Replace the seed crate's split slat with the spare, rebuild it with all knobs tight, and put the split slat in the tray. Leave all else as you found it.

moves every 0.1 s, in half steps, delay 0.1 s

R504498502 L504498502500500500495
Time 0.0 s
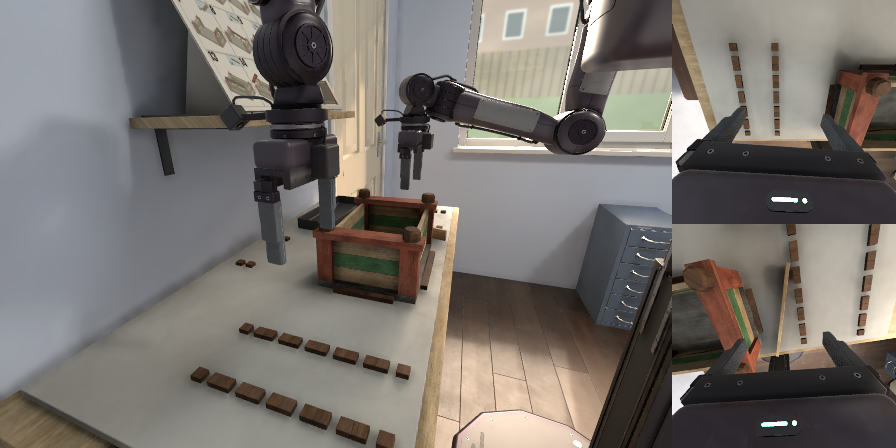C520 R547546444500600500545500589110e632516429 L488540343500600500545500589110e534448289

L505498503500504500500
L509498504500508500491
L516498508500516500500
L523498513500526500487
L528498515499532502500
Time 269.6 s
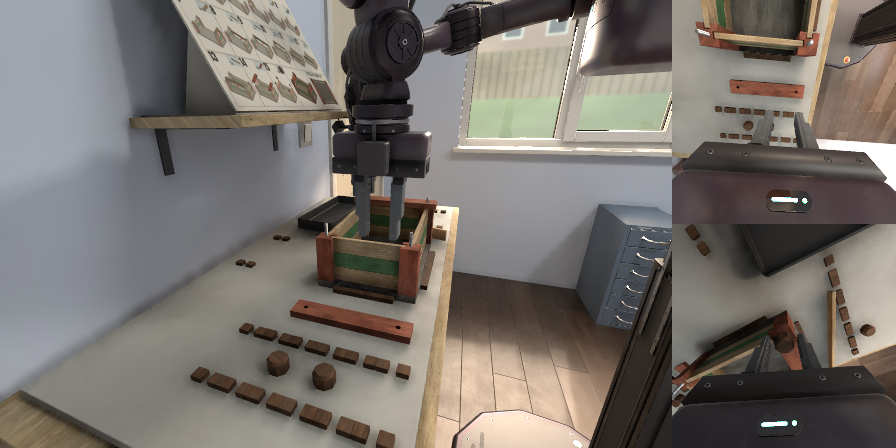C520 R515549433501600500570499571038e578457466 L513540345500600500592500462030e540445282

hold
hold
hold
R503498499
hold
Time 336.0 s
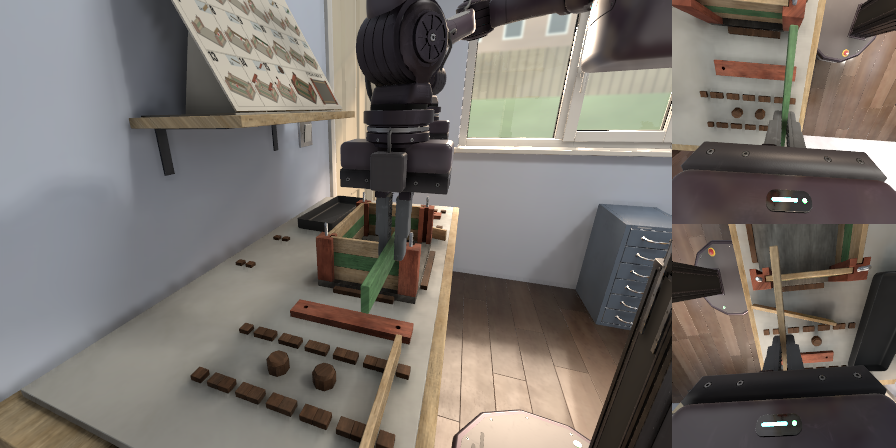C520 R552541444500600500407500537007e599444494 L515541333500600500592500462007e549443274

R475516568506502511500
R449524554510504518500
R429530544510504522500
R418530539511504525500
R416530538512504526500e476516485
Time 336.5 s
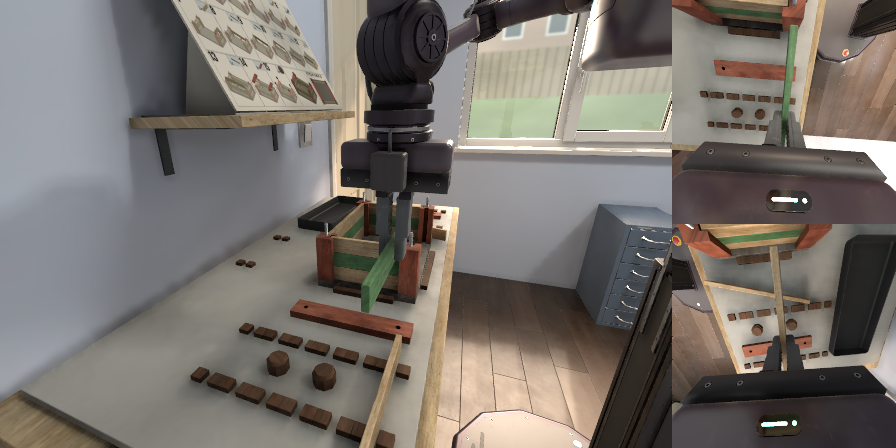C520 R542546462488599506409486539007e604445498 L515541333500600500592500462007e549443274

R418530539512506526500e475518482
R419528537510504527500e478524481
R420526536510504527500e475524478
R423530533510504522500
R428530528509502519500
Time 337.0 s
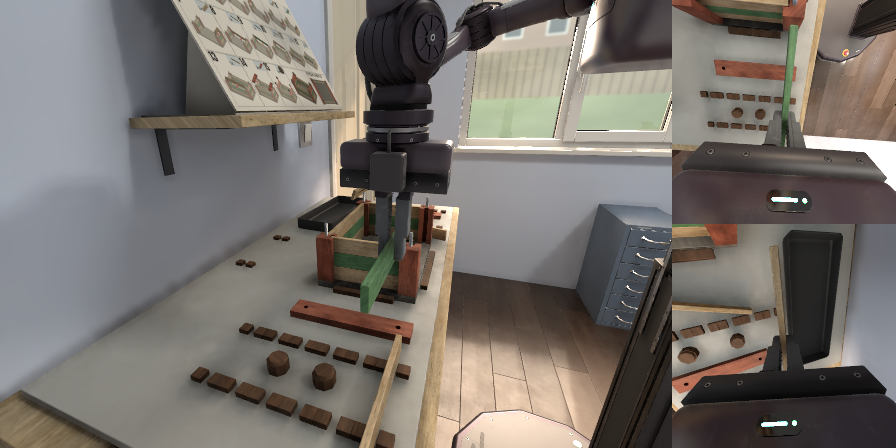C520 R519555472466593517417462540007e598451493 L516541333500600500592500462007e550444273

R431530525509500519500
R434530524508500517500
R440532521506500516500
R449532516505500513500
R466532511505500509500
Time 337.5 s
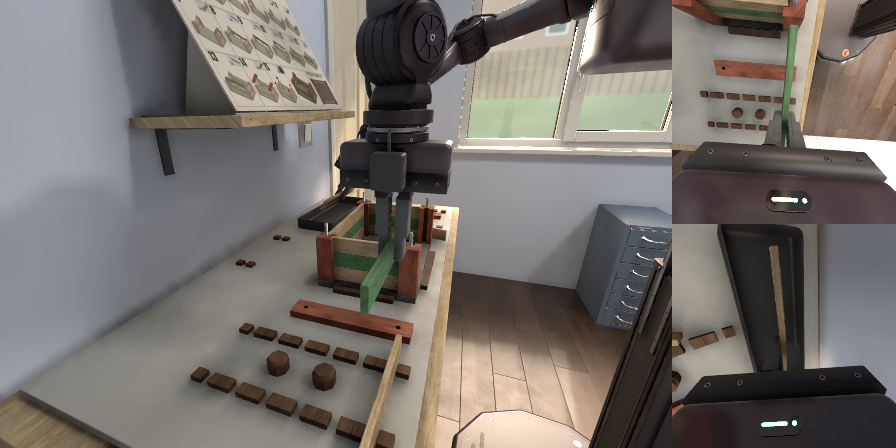C520 R499564480453585524424447538007e591460484 L515541333500600500592500462007e550444273

R482530505502500505500
R496524500500500504500e489520475
R503514499
R504506502
hold
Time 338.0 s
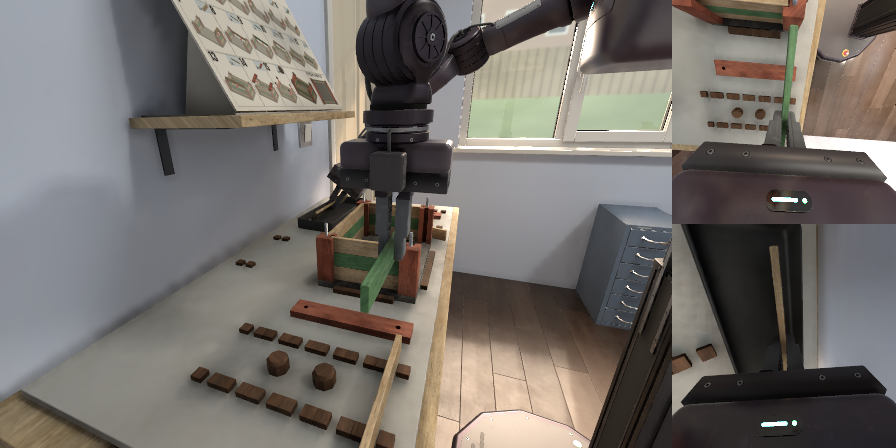C520 R494572482449582526427442536007e588467478 L515541333500600500592500462007e550444273

R503498499
hold
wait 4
R504500502
R504502502
R503504499
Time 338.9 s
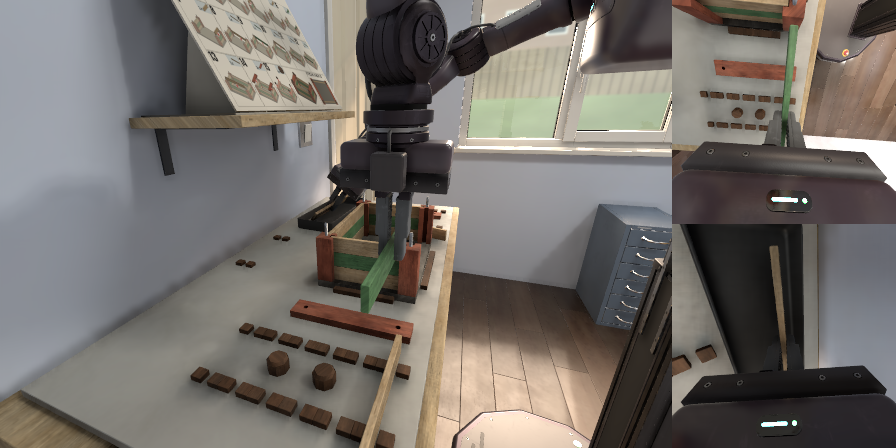C520 R494572482449582526427442536007e588467478 L515541333500600500592500462007e550444273

R503504499
R504504500
R504504502
R504502502
R504502502
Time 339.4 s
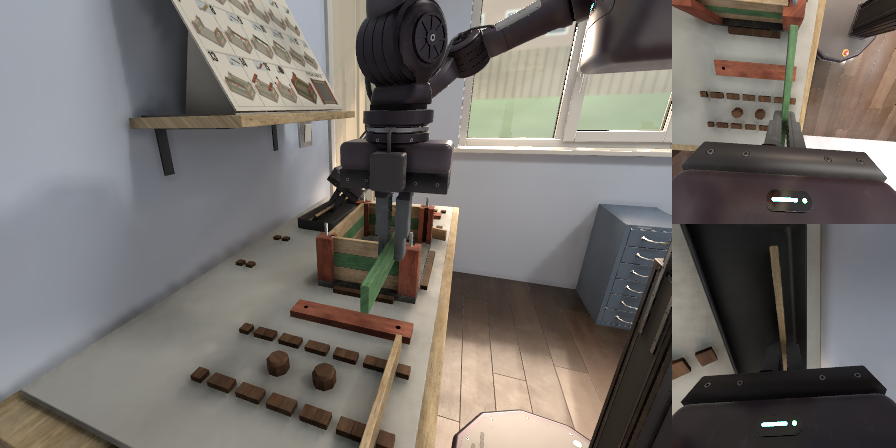C520 R494574482449582526427442536007e588468477 L515541333500600500592500462007e550444273

R504502502
R504502502
R504502502
R504504500
hold
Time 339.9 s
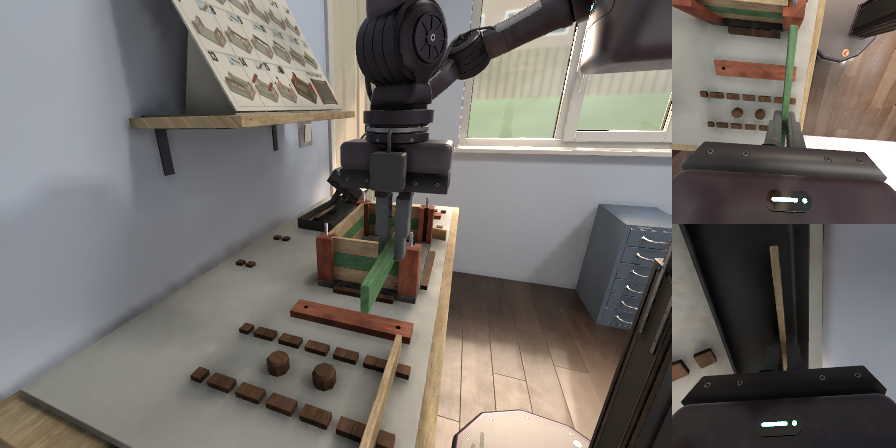C520 R494575482449582526427442536007e588469476 L515541333500600500592500462007e550444273

R504498500
hold
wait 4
R504498502500500500515
R504498500500500500513
hold
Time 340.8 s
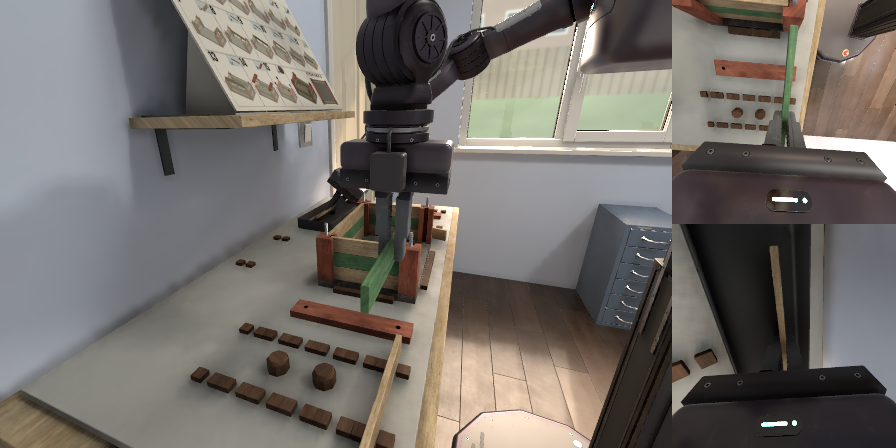C520 R494575482449582526427442536007e588469476 L515541333500600500592500462007e550444273

hold
hold
hold
hold
hold
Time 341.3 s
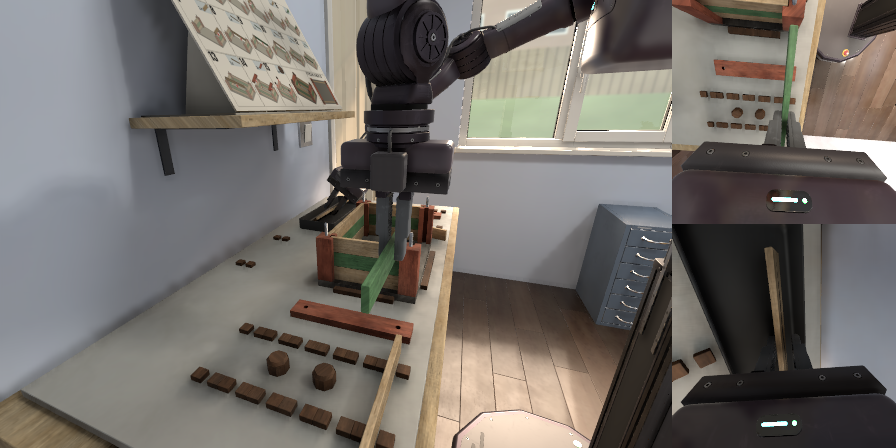C520 R494574482448581526427442536021e588469476 L515541333500600500592500462007e550444274

hold
hold
hold
hold
R507500499
R511492496
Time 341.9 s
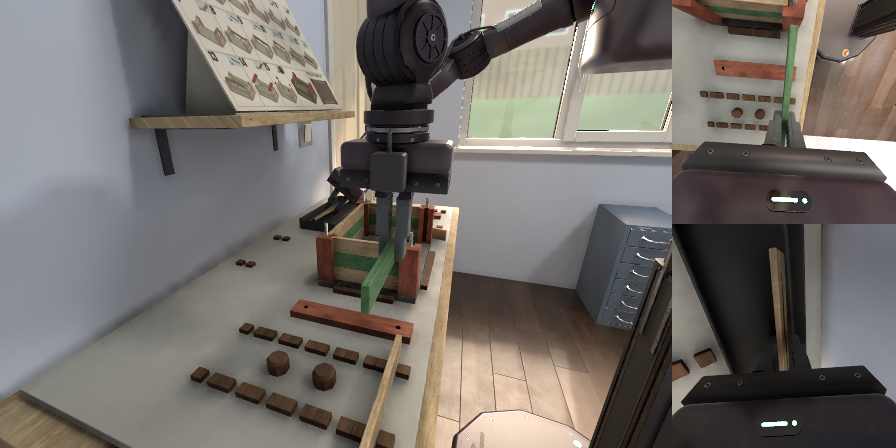C520 R494574482448582526427442536019e588469476 L515541333500600500592500462007e550444274

R515480496
R518468495
R519466491
R520466490500498500506
R526470488499494497500
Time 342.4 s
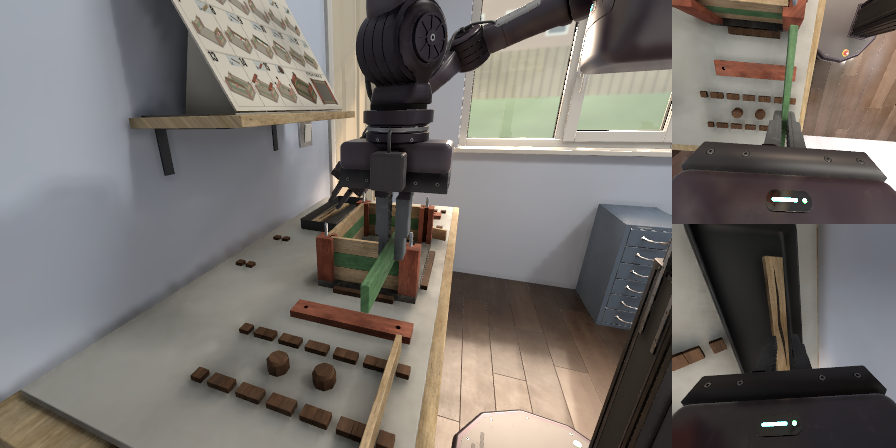C520 R497568480449582526427442536020e590464482 L515541333500600500592500462007e550444273

R529474485499490493500
R533480480497482488500
R536484475496474485500
R541486473497472483500e504470511
R545486470498472481500e501470507
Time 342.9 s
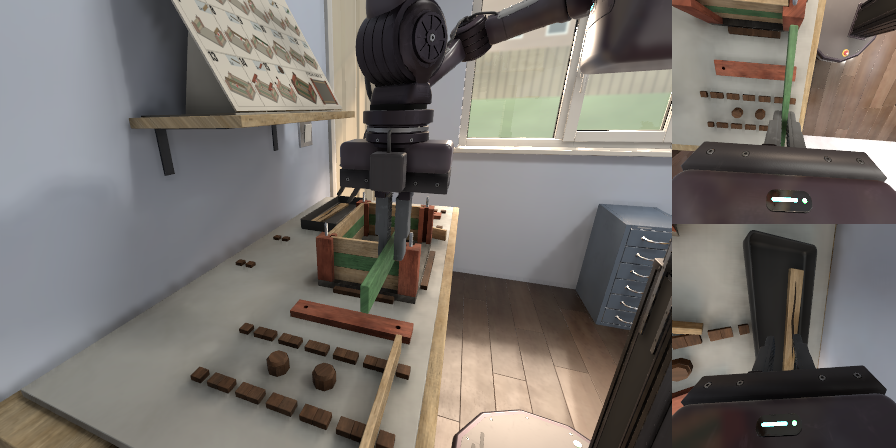C520 R506562474453587516416451524026e594457488 L515541333500600500592500462007e550444273

R542484471498470481500e501474507
R542486471498470481500e500476504
R541484473497470483500e497476501
R540486475497470483500
R542490475498470481500
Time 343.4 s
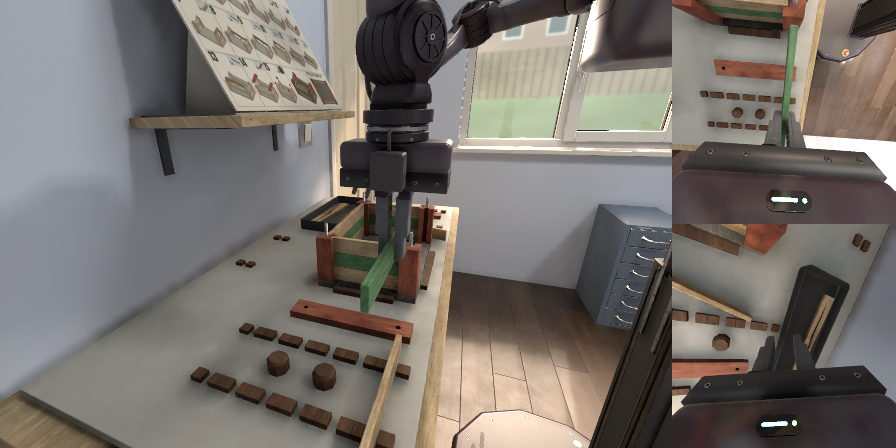C520 R517558466466594502406466499026e595449491 L515541333500600500592500462007e550443274

R541494473499470484500
R539498472501470487500
R539504472503470488500e491500491
R539506474505468489500e493508492 Le497506503
R539508474505466489500e491506491
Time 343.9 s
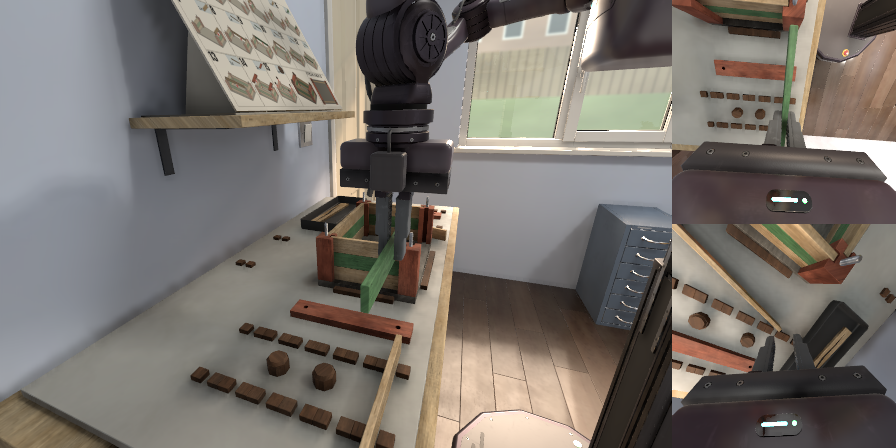C520 R527558458480598496406480471026e594445491 L515541333500600500592500462007e549443274

R539508472505466489500
R539506472505468489500
R539508472505468489500e487506485
R539508474506468492500e488514488
R538508471506468492500e485510484
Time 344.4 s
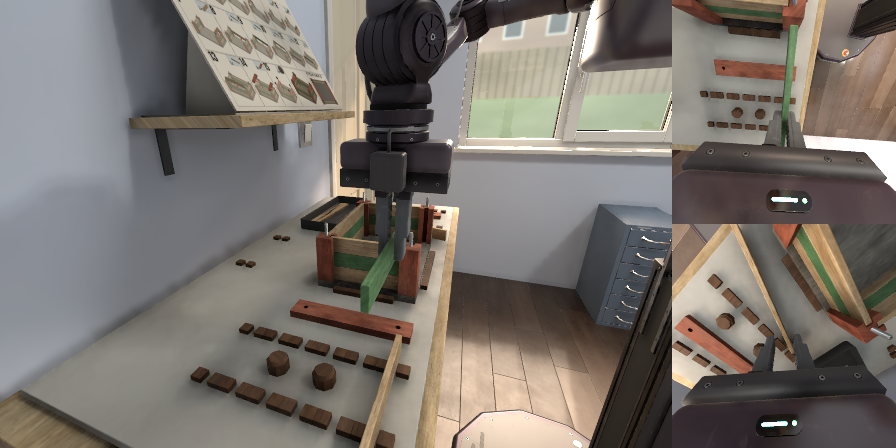C520 R537560451491600496419491442026e592446488 L515541333500600500592500462007e550443274

R538508471505468489500
R531508477504472491500
R526516481503478493500
R518524489502486496500e491524487
R511528496e500536496
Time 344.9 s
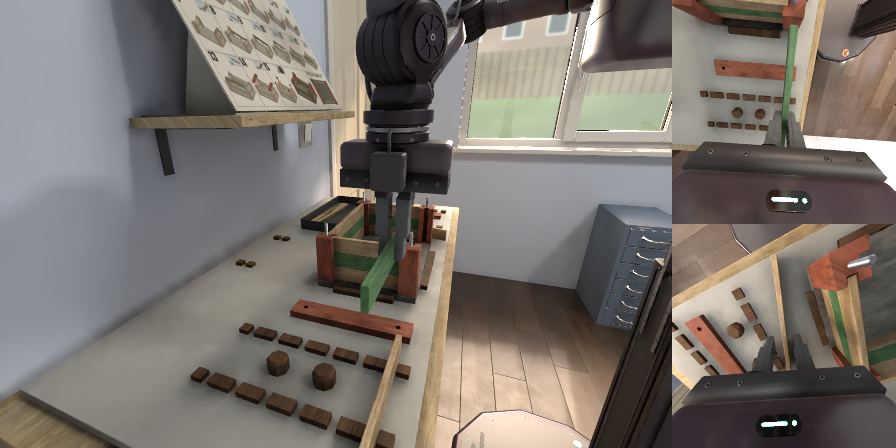C520 R545564444500600500436500423026e588447484 L515541333500600500592500462007e550444274

R504522500500498500500e502530496
R503514503e498516495
R502506501
hold
hold
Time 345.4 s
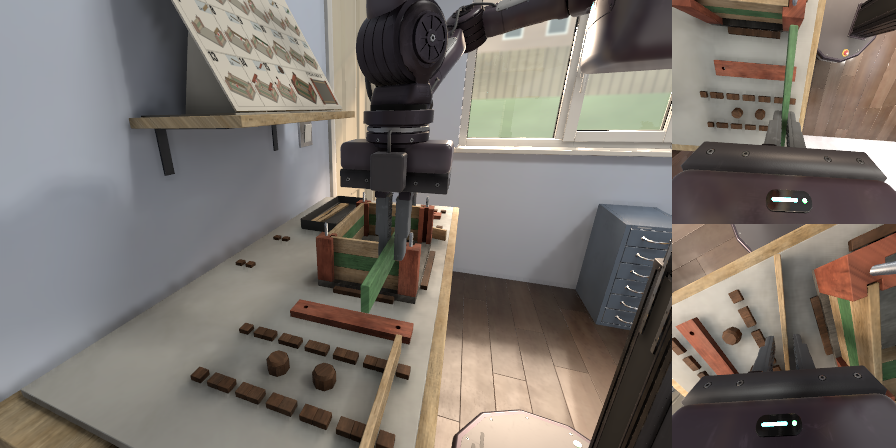C520 R545569444500600500437500422026e588453483 L515541333500600500592500462007e550444274

hold
hold
R504500502
R504502502
R504504502
R502506501
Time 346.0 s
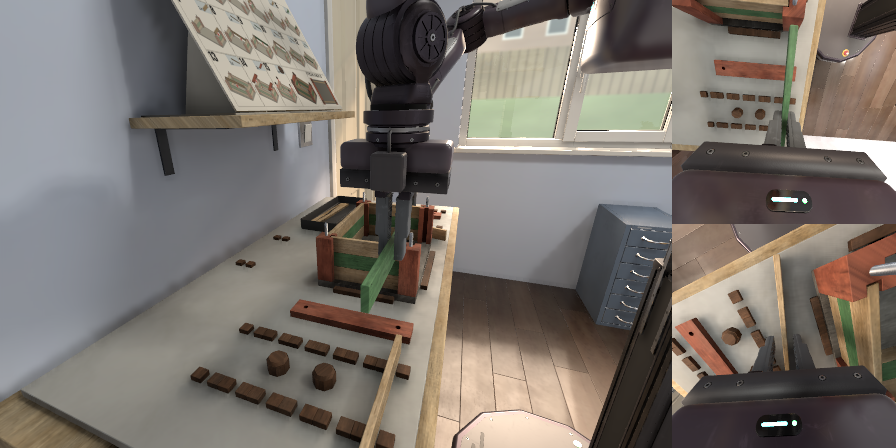C520 R545569444500600500437500422026e588453483 L515541333500600500592500462007e550444274

R503510499
R503512499
R504510502
R504510502
R504510502
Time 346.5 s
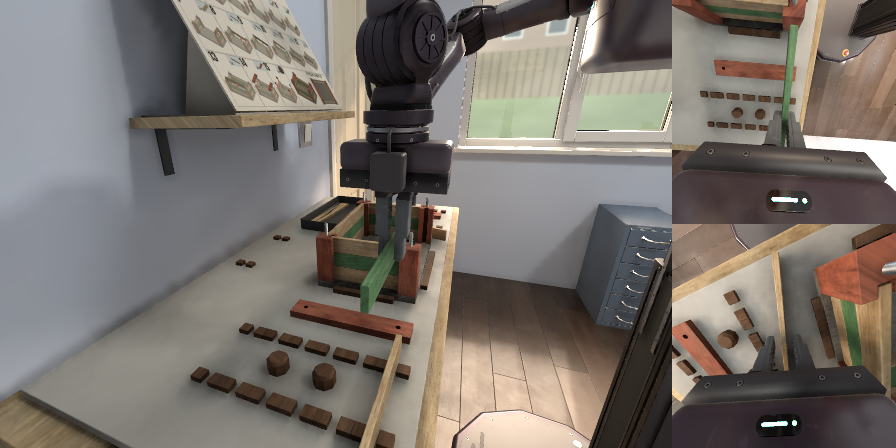C520 R545572444500600500437500422026e588455482 L515541333500600500592500462007e550444274

R504510502
R504510502
R502508501
hold
R502500501
